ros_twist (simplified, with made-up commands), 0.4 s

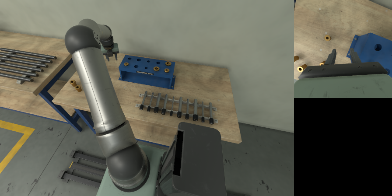R 367 -617 150, 12 -26 -96, -90 -44 0, 44. Base. Camera -50 78 728, 14 -58 -80, -97 -24 0

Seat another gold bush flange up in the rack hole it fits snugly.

twist: {linear: {x: 0.183, y: -0.028, z: -0.135}, angular: {x: -0.05, y: -0.02, z: 0.05}}
gripper: {position: 0.044}
cmd_vel: {linear: {x: 0.000, y: 0.000}, angular: {z: 0.000}}
